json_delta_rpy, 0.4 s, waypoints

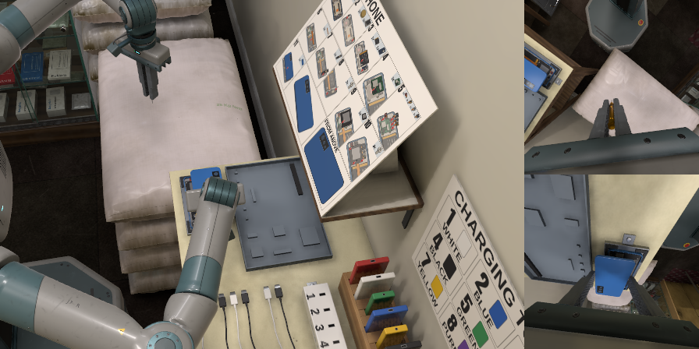R 580 -20 56, 0 57 -82, -100 1 0, 78. L 470 292 144, 0 0 -100, -71 71 -1, 10. Base. Camera 474 -846 1219, 17 59 -79, 98 -21 5

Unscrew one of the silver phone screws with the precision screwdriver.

{"right": {"position": {"x": 157.2, "y": -3.8, "z": 2.7}, "rotation": {"roll": 0.1, "pitch": -0.1, "yaw": -0.3}, "grip": 0.53}, "left": {"position": {"x": 0.2, "y": 0.1, "z": -0.2}, "rotation": {"roll": 0.0, "pitch": 0.1, "yaw": 0.0}, "grip": 0.00}, "base": {"forward": 0.1, "left": 0.0, "turn_left": 0.0}}
